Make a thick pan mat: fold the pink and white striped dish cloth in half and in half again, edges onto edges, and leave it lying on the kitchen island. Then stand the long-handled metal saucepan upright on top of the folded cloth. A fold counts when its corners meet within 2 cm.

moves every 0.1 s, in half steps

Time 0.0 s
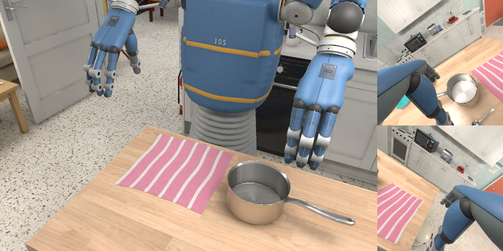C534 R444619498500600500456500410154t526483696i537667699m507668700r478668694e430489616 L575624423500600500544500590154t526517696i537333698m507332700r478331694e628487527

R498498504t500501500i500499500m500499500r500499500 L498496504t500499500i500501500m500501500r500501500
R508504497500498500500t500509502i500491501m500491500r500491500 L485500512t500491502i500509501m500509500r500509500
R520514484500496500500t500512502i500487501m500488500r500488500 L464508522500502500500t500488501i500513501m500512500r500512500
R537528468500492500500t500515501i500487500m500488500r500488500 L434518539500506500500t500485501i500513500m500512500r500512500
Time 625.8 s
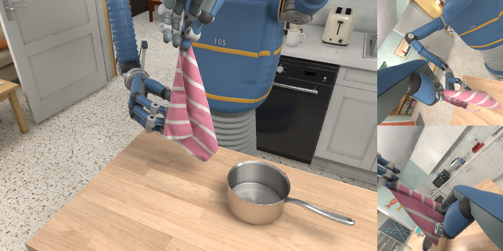C534 R492628460587517453453500412028t526548698i537602700m507602699r478602694e437526565 L498569451467593482548501412000t526433698i536413702m508419699r478419694e613513497

hold
hold
hold
hold
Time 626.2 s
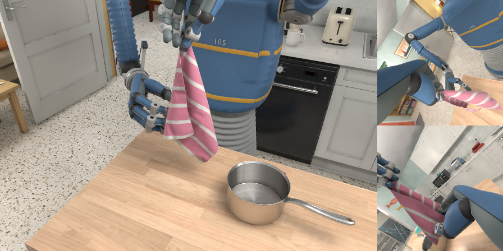C534 R492628460587517453453500412028t526548698i537602700m507602699r478602694e437526565 L498569451467593482548501412000t526433698i536413702m508419699r478419694e613513497

hold
hold
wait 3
R498496500t500505500i500494500m500496500r500495500
R498496498
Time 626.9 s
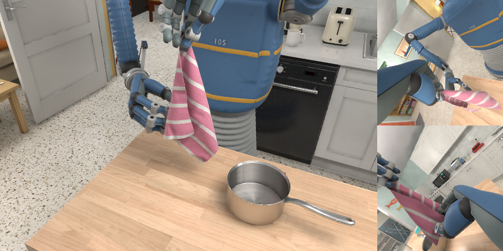C534 R492628460587517453453500412023t526551698i537598700m507600699r478600694e437526565 L498569451467593482548501412000t526433698i536413702m508419699r478419694e613513497

R497496494t500505500i500494500m500495500r500495500
R497496494t500504500i500494500m500495500r500495500
R497496494t500504500i500494500m500495500r500495500
R498496496t500504500i500493499m500495500r500495500
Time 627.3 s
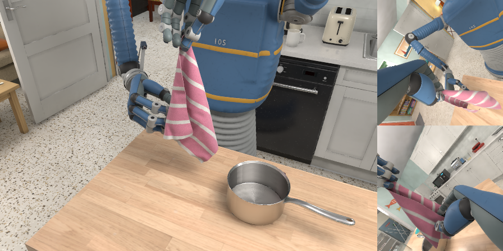C534 R491627459587517454453500412010t527556698i537591700m507593699r478593694e437526565 L498569451467593482548501412000t526433698i536413702m508419699r478419694e613513497

R498496498t500504500i500493499m500495500r500495500
Rt500504500i500494500m500495500r500495500
Rt500505500i500496500m500495500r500495500
Rt500505500i500495500m500495500r500495500
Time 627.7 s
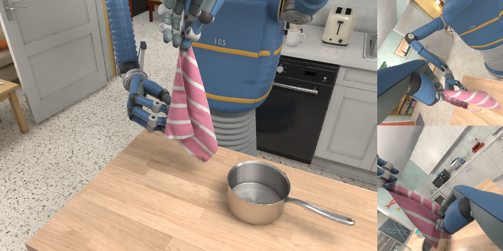C534 R491627458587517454453500412000t527560698i537585700m507587700r478587694e437526565 L498569451467593482548501412000t526433698i536413702m508419699r478419694e613513497

Rt500505500i500495500m500495500r500495500
Rt500507499m500495500r500495500
Rt500504499i500496499m500499500r500496500
Rt502516495i500489496m500497498
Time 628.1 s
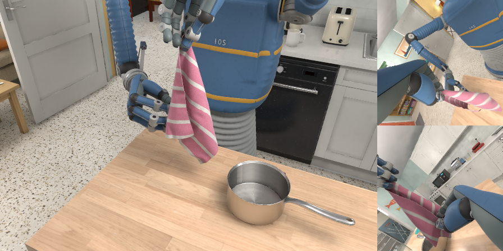C534 R491627458587517453453500412000t526561699i537584701m507583699r478581694e437526565 L498569451467593482548501412000t526433698i536413702m508419699r478419694e613513497

Rt503527491i499483494m500494497
Rt504536486i498478491m500492496
hold
hold
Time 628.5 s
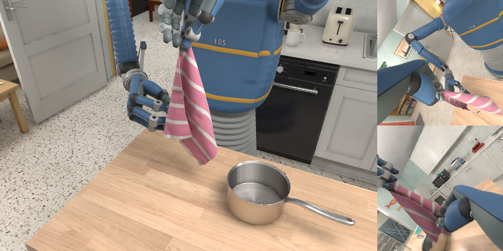C534 R491627458587517453453500412000t525565698i536584701m506581699r478581694e437526565 L498569451467593482548501412000t526433698i536413702m508419699r478419694e613513497

Ri499477491
hold
hold
hold
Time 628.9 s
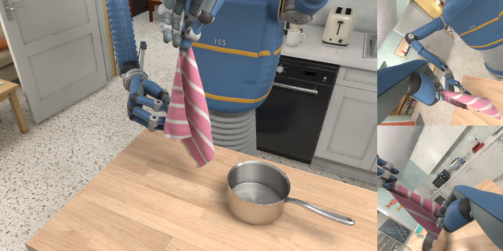C534 R491627458587517453453500412000t525565698i537584701m506581699r478581694e437526565 L498569451467593482548501412000t526433698i536413702m508419699r478419694e613513497

hold
hold
hold
hold
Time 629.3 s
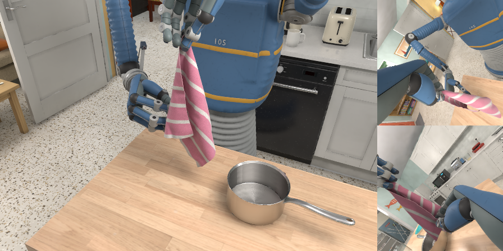C534 R491627458587517453453500412000t525565698i537584701m506581699r478581694e437526565 L498569451467593482548501412000t526433698i536413702m508419699r478419694e613513497

hold
hold
hold
hold
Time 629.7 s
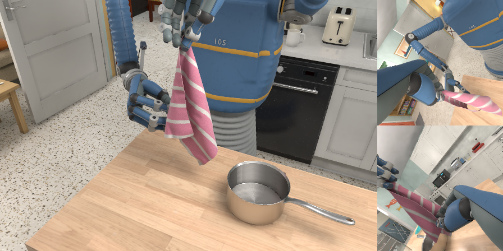C534 R491627458587517453453500412000t525565698i537584701m506581699r478581694e437526565 L498569451467593482548501412000t526433698i536413702m508419699r478419694e613513497

hold
hold
hold
hold
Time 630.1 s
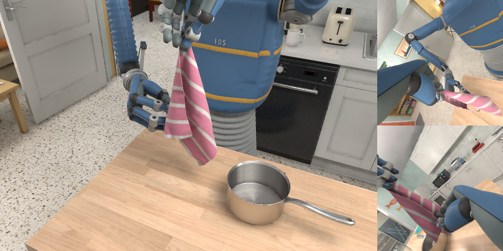C534 R491627458587517453453500412000t525565698i537584701m506581699r478581694e437526565 L498569451467593482548501412000t526433698i536413702m508419699r478419694e613513497

hold
hold
hold
hold
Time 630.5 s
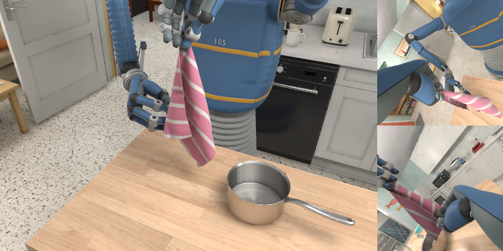C534 R491627458587517453453500412000t525565698i537584701m506581699r478581694e437526565 L498569451467593482548501412000t526433698i536413702m508419699r478419694e613513497

hold
hold
hold
hold
